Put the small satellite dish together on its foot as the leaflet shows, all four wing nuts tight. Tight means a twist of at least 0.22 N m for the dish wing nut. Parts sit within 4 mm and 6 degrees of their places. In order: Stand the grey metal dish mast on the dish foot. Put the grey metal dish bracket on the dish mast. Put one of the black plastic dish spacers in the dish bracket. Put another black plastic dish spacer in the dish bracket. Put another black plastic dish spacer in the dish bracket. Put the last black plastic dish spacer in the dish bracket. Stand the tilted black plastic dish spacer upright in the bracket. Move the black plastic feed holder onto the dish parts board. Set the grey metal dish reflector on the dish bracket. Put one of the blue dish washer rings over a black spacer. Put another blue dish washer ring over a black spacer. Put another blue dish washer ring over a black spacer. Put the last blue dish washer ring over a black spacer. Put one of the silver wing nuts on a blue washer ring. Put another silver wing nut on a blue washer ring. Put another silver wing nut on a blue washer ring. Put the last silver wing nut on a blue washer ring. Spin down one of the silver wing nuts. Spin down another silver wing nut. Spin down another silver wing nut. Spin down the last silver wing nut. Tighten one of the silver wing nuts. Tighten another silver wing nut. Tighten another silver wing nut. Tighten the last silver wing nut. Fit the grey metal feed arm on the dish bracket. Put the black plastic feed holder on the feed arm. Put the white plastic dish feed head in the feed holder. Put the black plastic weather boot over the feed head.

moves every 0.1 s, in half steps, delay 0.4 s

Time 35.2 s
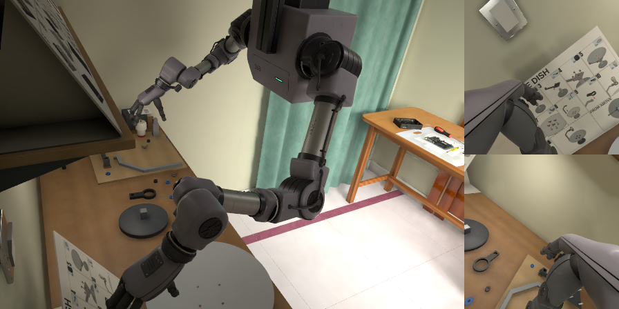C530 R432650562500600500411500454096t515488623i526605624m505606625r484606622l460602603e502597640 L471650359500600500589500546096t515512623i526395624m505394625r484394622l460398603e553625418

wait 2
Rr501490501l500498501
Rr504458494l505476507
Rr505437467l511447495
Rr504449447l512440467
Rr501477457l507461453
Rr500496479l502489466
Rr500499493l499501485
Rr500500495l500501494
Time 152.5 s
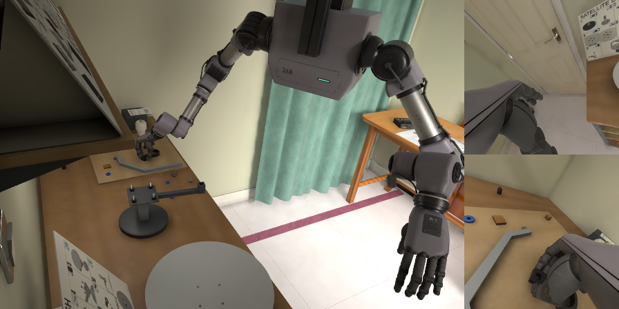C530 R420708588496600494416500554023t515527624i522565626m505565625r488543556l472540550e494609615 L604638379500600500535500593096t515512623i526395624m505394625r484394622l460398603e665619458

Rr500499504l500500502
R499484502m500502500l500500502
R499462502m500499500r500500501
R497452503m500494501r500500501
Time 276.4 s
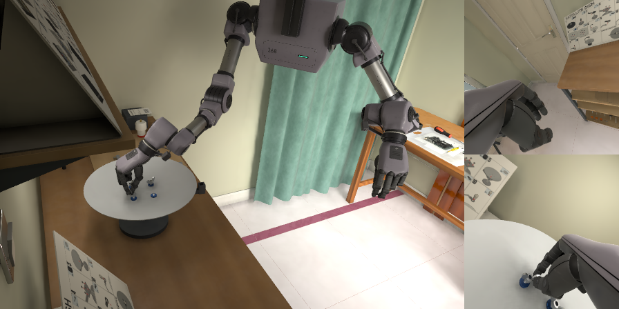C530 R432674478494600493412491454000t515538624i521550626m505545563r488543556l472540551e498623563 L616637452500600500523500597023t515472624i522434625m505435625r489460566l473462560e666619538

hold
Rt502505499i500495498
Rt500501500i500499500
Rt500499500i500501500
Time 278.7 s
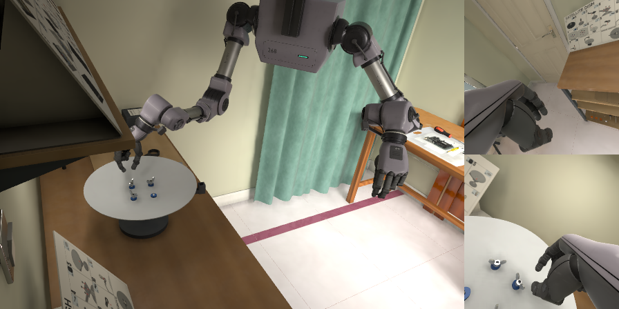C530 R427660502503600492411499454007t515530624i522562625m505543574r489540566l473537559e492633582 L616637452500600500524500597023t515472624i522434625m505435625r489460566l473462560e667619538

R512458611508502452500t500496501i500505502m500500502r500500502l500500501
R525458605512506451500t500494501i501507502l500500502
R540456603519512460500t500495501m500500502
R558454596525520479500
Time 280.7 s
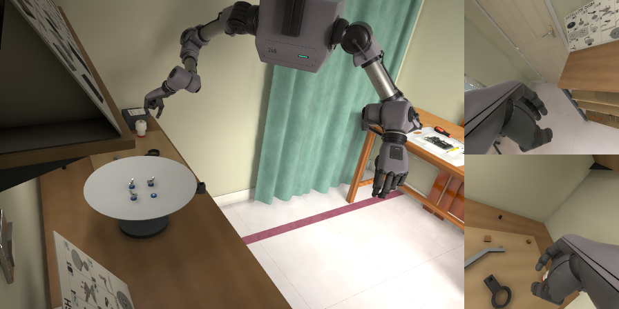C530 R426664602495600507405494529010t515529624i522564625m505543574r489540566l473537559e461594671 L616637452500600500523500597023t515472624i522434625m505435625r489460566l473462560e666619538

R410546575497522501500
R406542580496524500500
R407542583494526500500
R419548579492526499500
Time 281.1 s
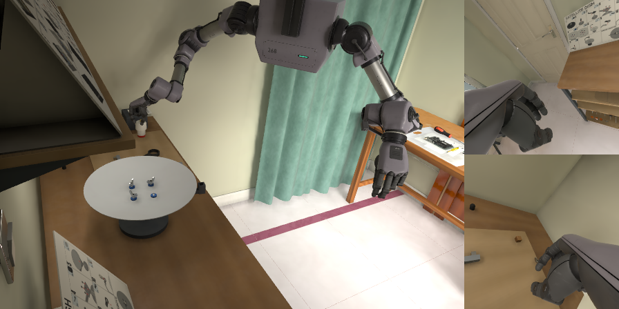C530 R404680617496600508411493544010t515529624i522564625m505543574r489540566l473537559e459595668 L616637452500600500523500597023t515472624i522434625m505435625r489460566l473462560e666619538

R430556572488524498500
R460556545493516497500
R487552518
R501534503499502502500
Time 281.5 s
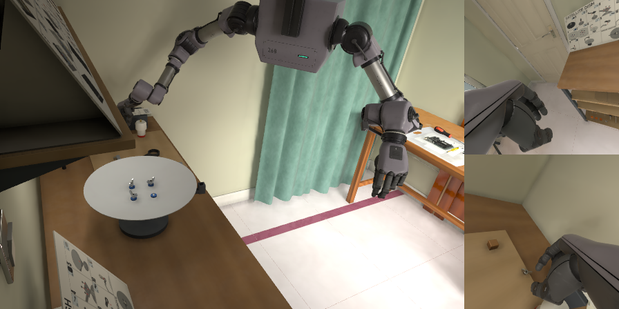C530 R386688632498600505419496558010t515529624i522564625m505543574r489540566l473537559e458596666 L616637452500600500523500597023t515472624i522434625m505435625r489460566l473462560e666619538

R503516499
hold
R499500497500500500500
hold
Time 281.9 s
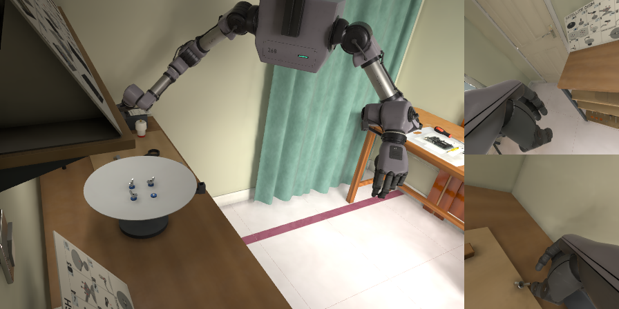C530 R380700640500600500425500566010t515529624i522564625m505543574r489540566l473537559e462609657 L616637452500600500523500597023t515472624i522434625m505435625r489460566l473462560e666619538

R500502500
R504514501
R506528502500498500500
R504536501
R499532502
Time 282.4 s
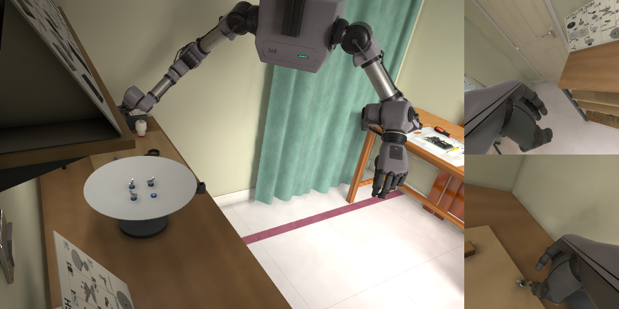C530 R379700640500600500425500566010t515529624i522564625m505543574r489540566l473537559e462610657 L616637452500600500523500597023t515472624i522434625m505435625r489460566l473462560e666619538

R498520499
R500506500
hold
Rt500501500i500499500
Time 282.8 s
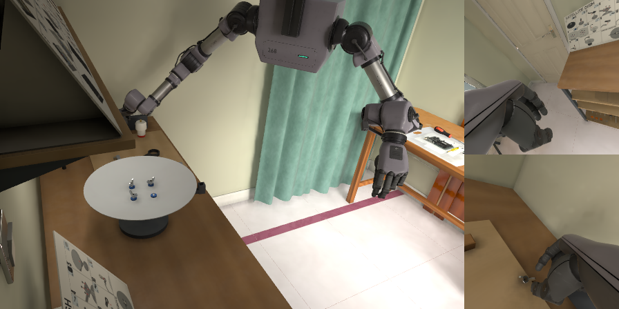C530 R380706641500600500425500566010t515529624i522564625m505543574r489540566l473537559e464616652 L616637452500600500523500597023t515472624i522434625m505435625r489460566l473462560e666619538

Rt500505500i500496500
hold
Rt500504500i500495500
Rt500504500i500495500
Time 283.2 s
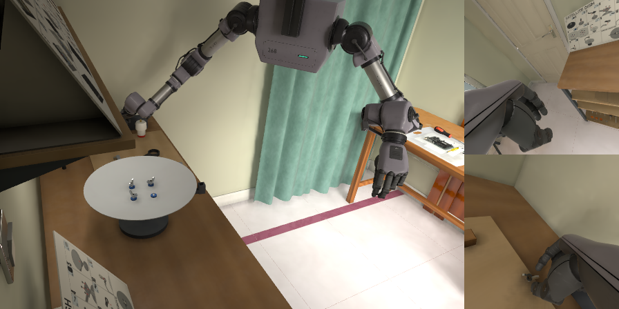C530 R380707641500600500424500566010t515529624i522564625m505543574r489540566l473537559e465616651 L616637452500600500523500597023t515472624i522434625m505435625r489460566l473462560e666619538

Rt500504500i500495500
Rt500504500i500495500
Rt500504500i500495500
Rt500504500i500495500
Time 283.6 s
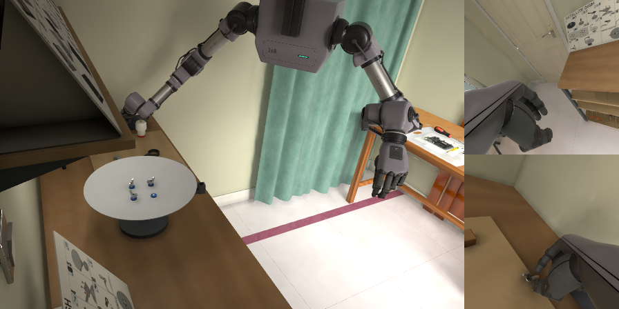C530 R380707640500600500424500566002t515534624i521559626m505543574r489540566l473537559e465616651 L616637452500600500523500597023t515472624i522434625m505435625r489460566l473462560e666619538

Rt500504500
Rt500503499i499496498
Rt501507497i499492496m500500497r500500498l500500498
Rt501508497i499491496r500500497
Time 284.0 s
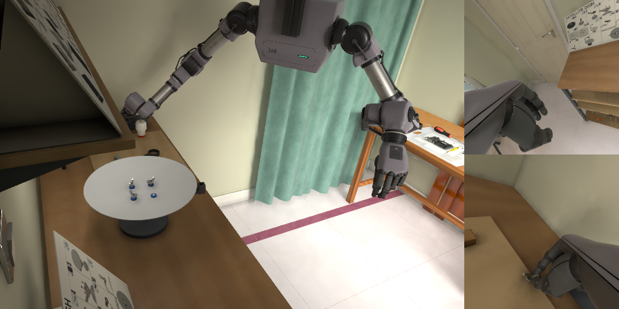C530 R380707640500600500425500566000t515538624i521554626m505543574r489540566l473537559e465616651 L616637452500600500523500597023t515472624i522434625m505435625r489460566l473462560e666619538

Rt501509497i499491497m500500497l500500497
Rm500500497r500500497
Rt502508498m500500497r500500497l500500498
Ri499491496m500500497l500500498
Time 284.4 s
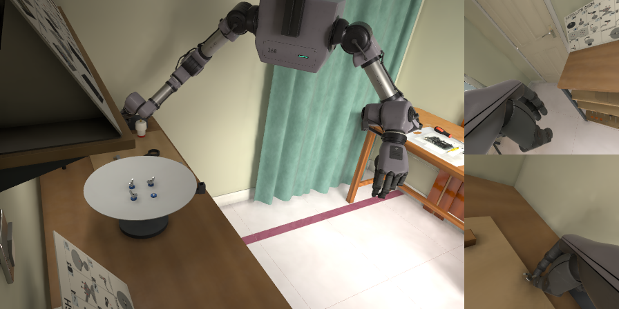C530 R380707640500600500424500566000t515539624i521552625m505543573r489540565l473537558e465616651 L616637452500600500523500597023t515472624i522434625m505435625r489460566l473462560e666619538

R500498500m500500497r500500497l500500498
R501474498500498500500
R502446490500492500500t503509497m500500497r500501497l500501498
R514432456501472498500
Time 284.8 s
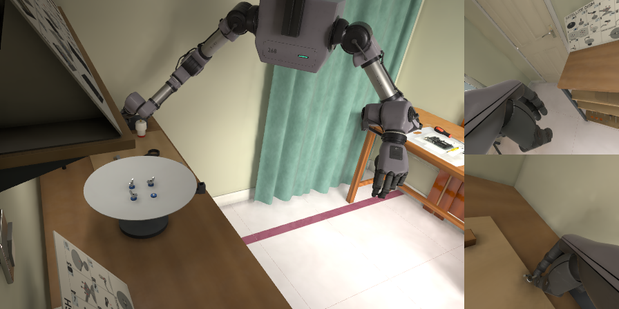C530 R380707640500600500425500566000t514540624i521551626m505544569r489540561l473537556e465616651 L616637452500600500523500597023t515472624i522434625m505435625r489460566l473462560e666619538

R533436416501450496500m500500497r500501498l500501498
R546450394500440496500
R551460387500440496500
R549464386499440497500t503508497m500501499r500502499l500501499
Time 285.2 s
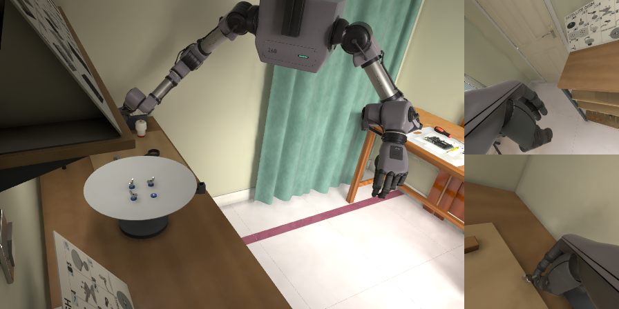C530 R380700639499600500421499562000t514540624i521551625m505544566r488541558l473538553e463611656 L616637452500600500523500597023t515472624i522434625m505435625r489460566l473462560e666619538

R550462384497440497500
R550462389495442496500
R550462389495440496500
R549464386496438499500
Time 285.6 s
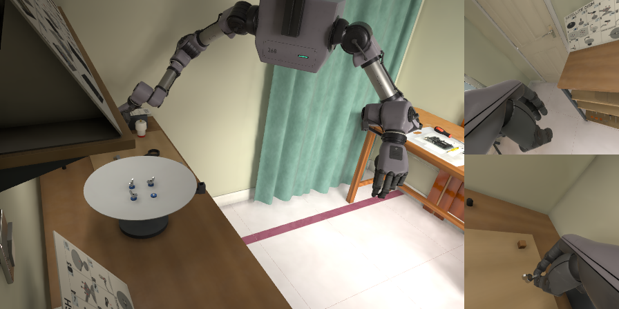C530 R390689616501600501403501523000t514540624i521552625m505544563r488542556l473539552e460600665 L616637452500600500523500597023t515472624i522434625m505435625r489460566l473462560e666619538

R549464386494440498500
R551464387494440498500
R548462390494440498500
R548462388494438500500
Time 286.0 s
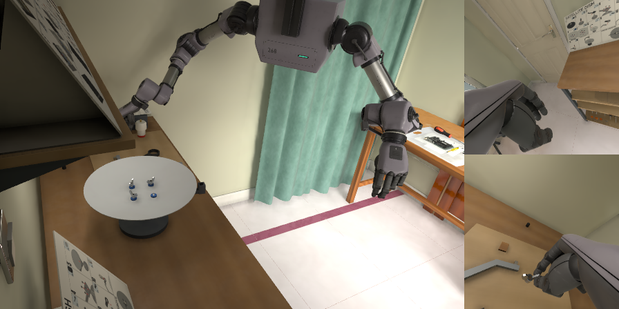C530 R402680589502600500404502474000t514540624i521552625m505545563r488543556l472540551e459600664 L616637452500600500523500597023t515472624i522434625m505435625r489460566l473462560e666619538

R548464390494438500500
R552464389496438500500
R557462389495436502500
R556466391493436502500
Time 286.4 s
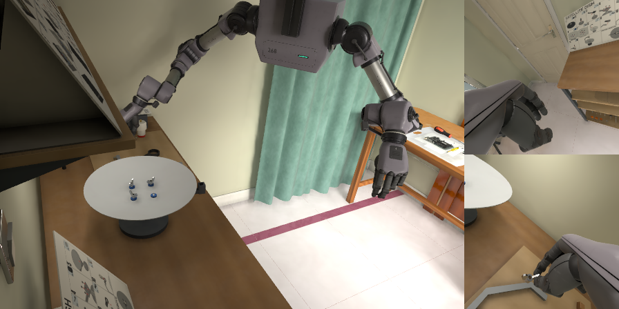C530 R411673568504600498421502439000t514540624i521551625m505545563r488543556l472540551e460606659 L616637452500600500523500597023t515472624i522434625m505435625r489460566l473462560e666619538

R553470394494436500500
R552472391496436500500
R550474389495436502500
R550478390493440502500
